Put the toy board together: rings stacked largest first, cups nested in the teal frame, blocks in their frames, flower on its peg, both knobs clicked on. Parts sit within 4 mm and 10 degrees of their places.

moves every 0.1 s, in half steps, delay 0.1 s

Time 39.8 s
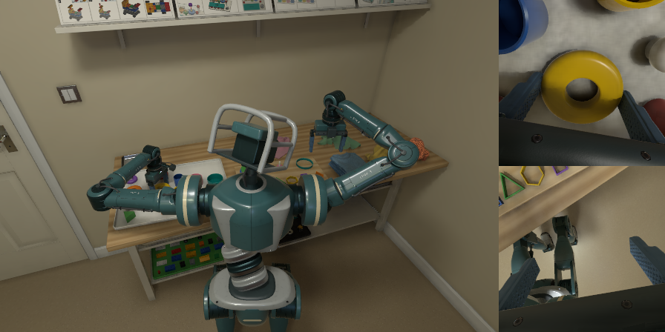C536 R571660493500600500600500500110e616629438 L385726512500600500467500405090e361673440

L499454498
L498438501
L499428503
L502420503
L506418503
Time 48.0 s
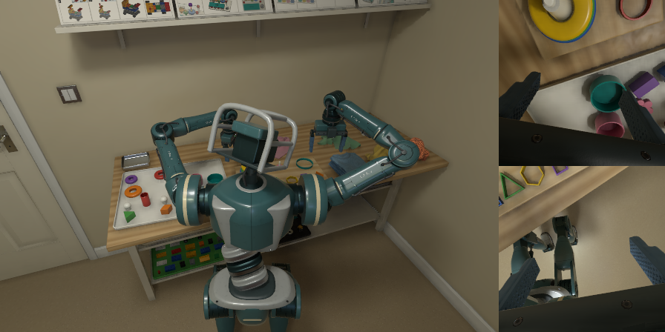C536 R571660493500600500600500500110e617629438 L466694536501600500467501405096e400644496

L410504480e429510453
L410502480
L410500480
L409500481
L410500480
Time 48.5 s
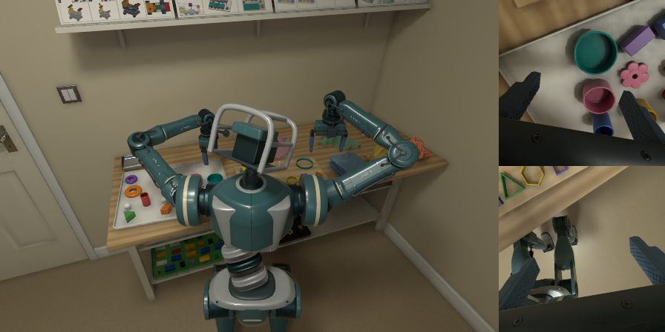C536 R571660493500600500600500500110e616629438 L442695531501600500467500405096e382649482

L411500477
L411498477e452520440
L409498478
L408500479
L409504481
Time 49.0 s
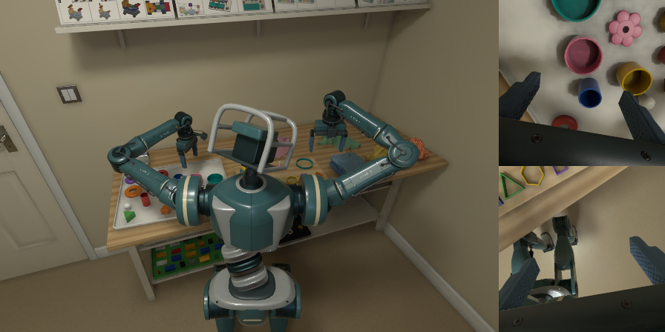C536 R571660493500600500600500500110e616629438 L418694524501600500467500406096e369656466

L409504481
L409502481
L407502482
L408502479
L408502479
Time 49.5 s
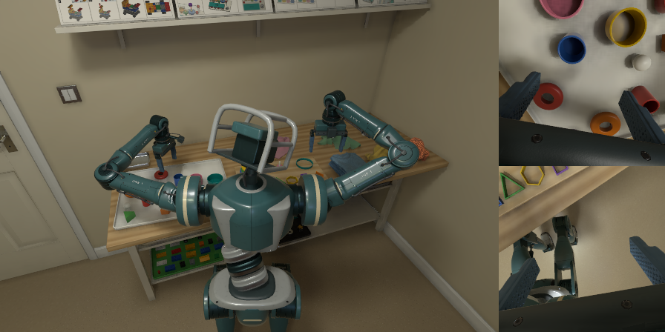C536 R571660493500600500600500500110e616629438 L393695519501600500467500406096e363664452

L408502479
L407502482
L408504483
L408508483
L411516481
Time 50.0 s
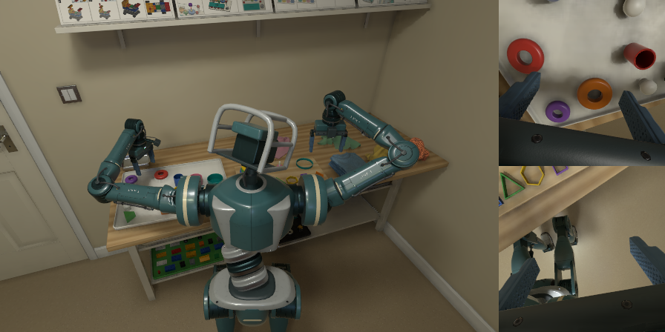C536 R571660493500600500600500500110e616629438 L368696513501600500467500406096e361669443

L425530481
L440542483
L461548488
L483548494
L495540498
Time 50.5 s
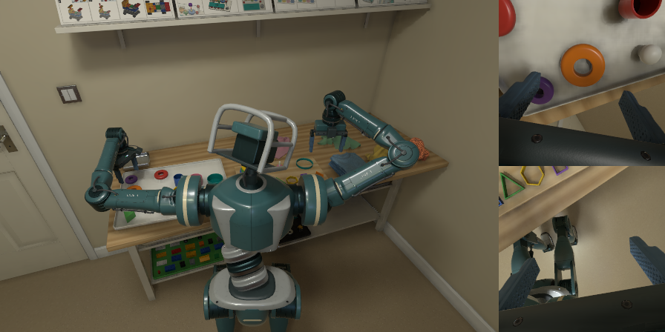C536 R571660493500600500600500500110e616629438 L352706509501600500467500405096e360673437

L500532500
L500518500
hold
hold
hold
L500508500
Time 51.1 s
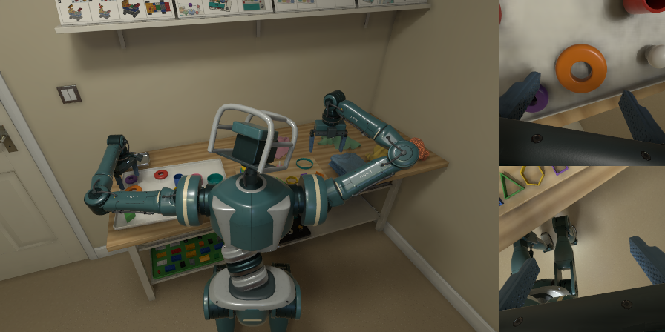C536 R571660493500600500600500500110e616629438 L352711509500600500467500405096e360674436

L498518501
L499532503
L499540503
L500544500
L502542499
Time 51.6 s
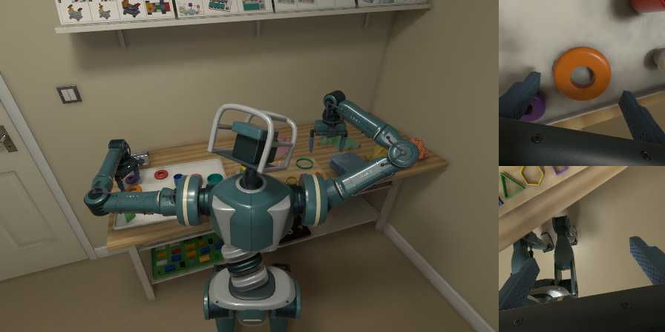C536 R571660493500600500600500500110e616629438 L352721509500600500467500405096e360674435

L502536499
L500528500
L500522500
L498518501
L498512501
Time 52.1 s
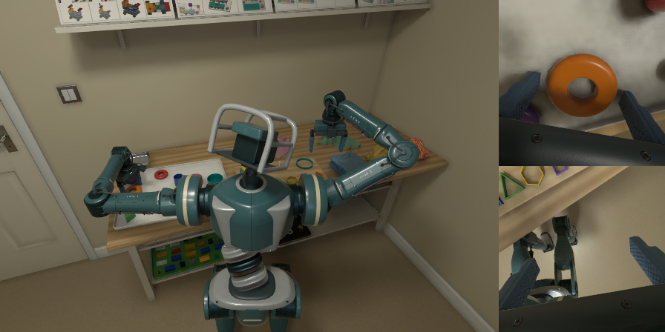C536 R571660493500600500600500500110e616629438 L352727509500600500467500405096e360675435

L500504500
hold
L500498500500500500494
hold
L500500500
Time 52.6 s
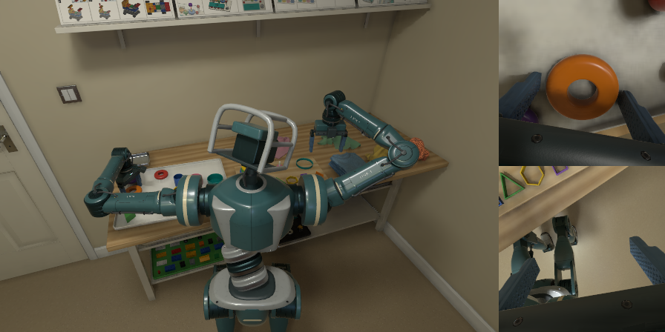C536 R571660493500600500600500500110e616629438 L352728509500600500467500405090e360675435

L500500500500500500494
hold
L499500498500500500494
hold
L500500500500500500494
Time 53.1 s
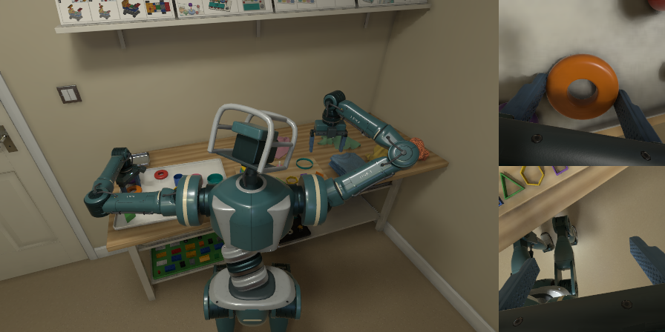C536 R571660493500600500600500500110e616629438 L351728509500600500467500405080e360675434

hold
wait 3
L500492500
L502480499
L501466502
L500456504
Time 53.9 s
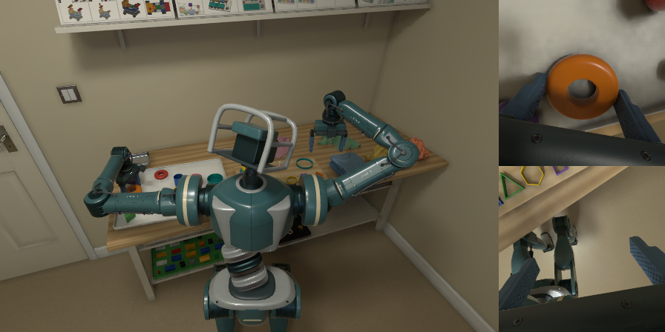C536 R571660493500600500600500500110e616629438 L352725509500600500467500405080e360675435

L500444504
L502434503
L503420501
L504412500
L518412504
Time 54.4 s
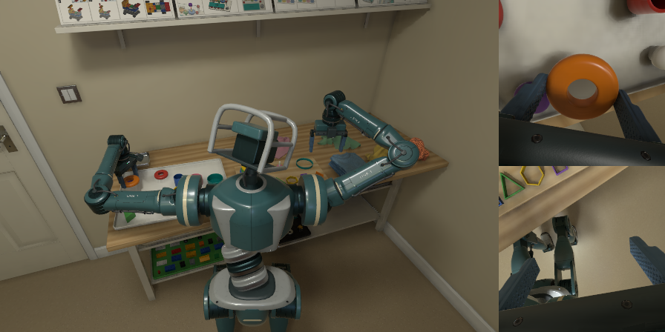C536 R571660493500600500600500500110e616629438 L352707510500600500467500405080e360672438

L534420508
L554440511
L570460513
Re500500500 L581482516e504480519
L589494519
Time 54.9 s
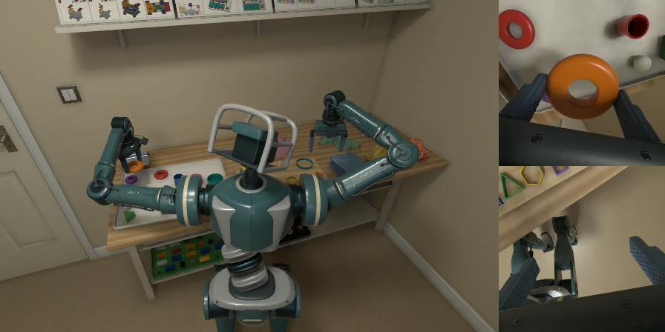C536 R571660493500600500600500500110e616629438 L365691512500600500467500405080e361668445

L590498520
L588500521
L591500522
L591500522
L589500523
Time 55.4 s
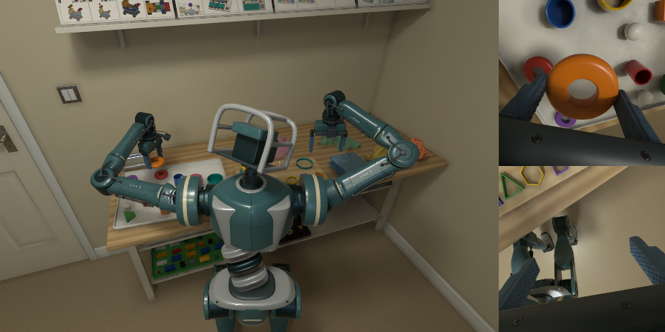C536 R571660493500600500600500500110e616629438 L389690518500600500467500405080e364662455

L587498524
L587496520e523470544
L587494520
L589496523
L590500525
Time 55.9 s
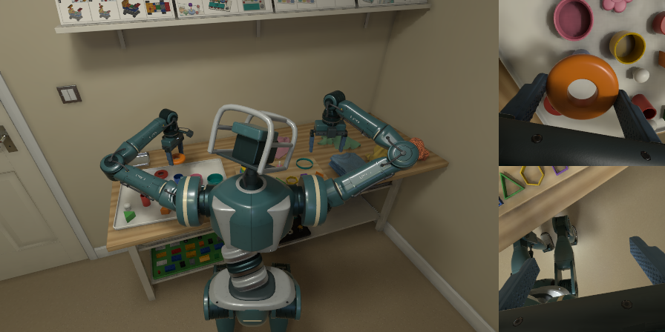C536 R571660493500600500600500500110e616630438 L412689524500600500467500405080e371655468

L589502523
L587500520
L586500518e544474549
L585500516
L588498517
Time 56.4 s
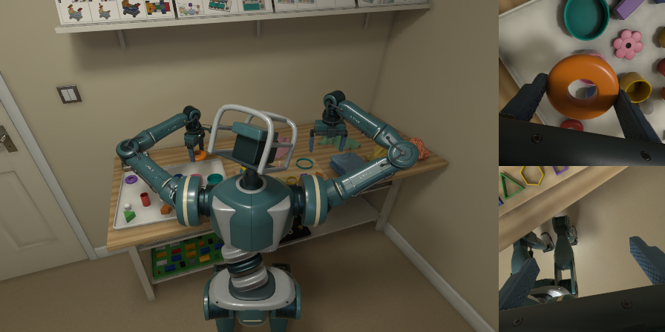C536 R571660493500600500600500500110e616629438 L436690530500600500467500405080e382648483

L587496520
L589496523
L589500523e568480542
L590498520
L586494518
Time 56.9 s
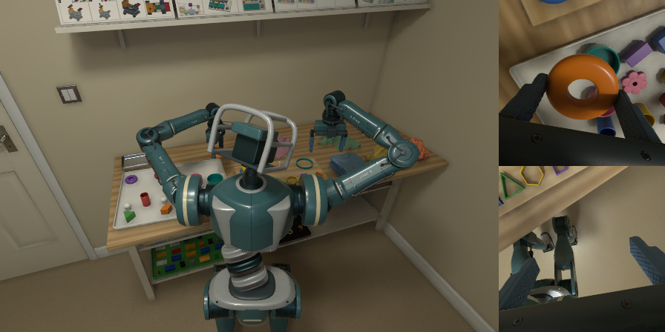C536 R571660493500600500600500500110e616629438 L460689536500600500467499405080e400643496

L585494516
L583496517
L584496519
L583498520
L572506517
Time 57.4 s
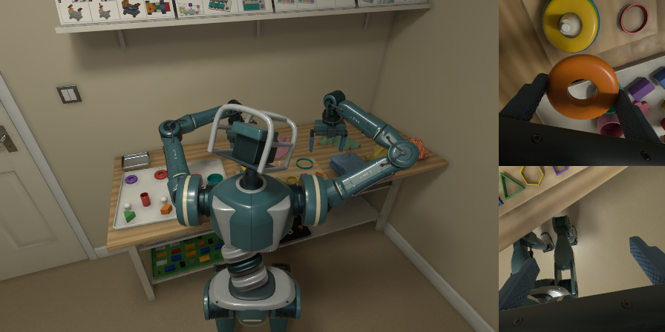C536 R571660493500600500600500500110e616629438 L482688541500600500467500405080e421642504

L558516513502500499500
L539528508
L521538504
L508542502e501512506
L502544499
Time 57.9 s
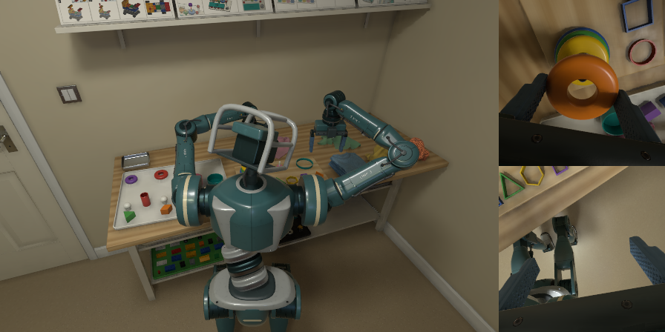C536 R571660493500600500600500500110e616629438 L494694544500600500467500405080e429645507

L498538501
L498530501
L498516501
hold
L500500500
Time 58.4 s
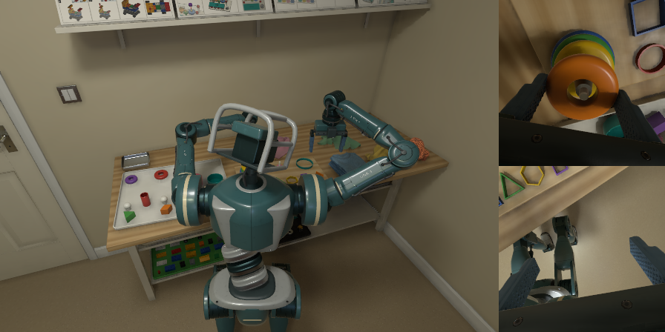C536 R571660493500600500600500500110e617629438 L493702544500600500467500405080e428648508

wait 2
L502506499
L502514499
L501522497
L499526498
L497526499
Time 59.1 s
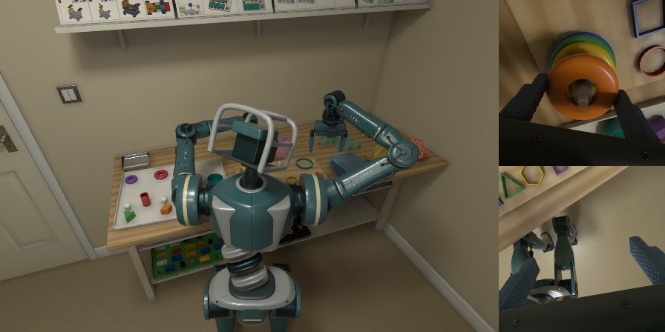C536 R571660493500600500600500500110e616629438 L494707543500600500467500405080e427650508

L500522500
L502514499
L502510499
L500510500
L502510499
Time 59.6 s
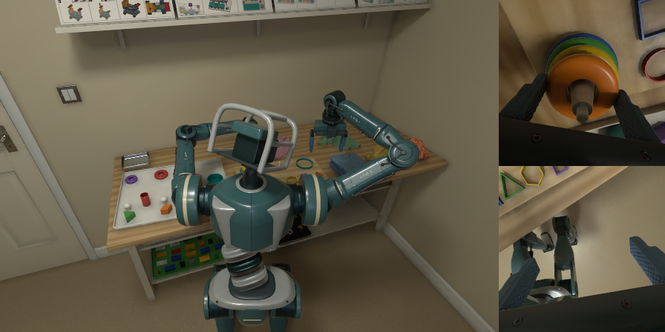C536 R571660493500600500600500500110e616629438 L494710543500600500467500405080e427652509

hold
hold
hold
L500500500500500500514
hold
hold
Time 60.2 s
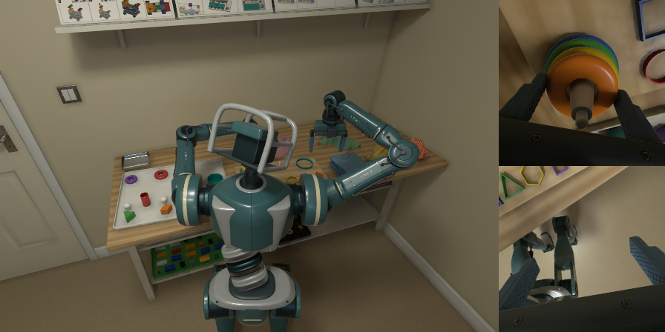C536 R571660493500600500600500500110e616629438 L494711543500600500467500405091e427652509

hold
L500496500
L497488499
L499476498
L500464500
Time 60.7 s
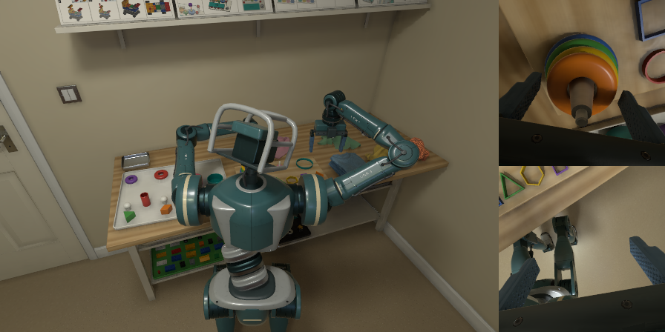C536 R571660493500600500600500500110e616629438 L494709543500600500467500405094e427651508

L503454501
L504444500
L503444501
L501448502
L501466502
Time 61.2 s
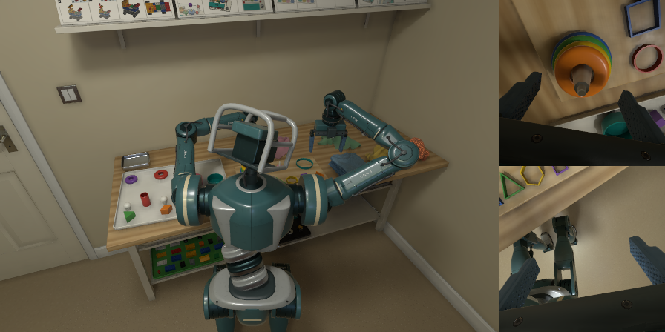C536 R571660493500600500600500500110e616629438 L494696543500600500467500405094e429645507

L501484502
hold
hold
hold
L488502500500500500494
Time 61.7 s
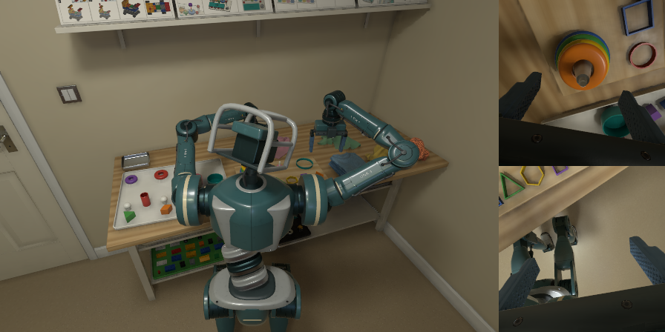C536 R571660493500600500600500500110e616629438 L494693543500600500467500405094e429644506

L477502499500502500500
L463502500500502500497
L453502499500504500500e457496490
L440502500500504500500
L428502499500504500500
